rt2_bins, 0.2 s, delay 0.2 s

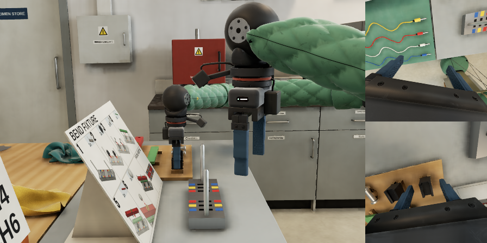R 803 -124 49, 0 0 -100, 3 100 0, 66. L 678 451 233, 0 0 -100, -42 -91 0, 110. Camera 802 1063 420, -2 -98 -20, -100 2 -2

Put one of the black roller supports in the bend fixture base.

0 128 128 129 128 128 118 101 128 128 128 128 128 128 0
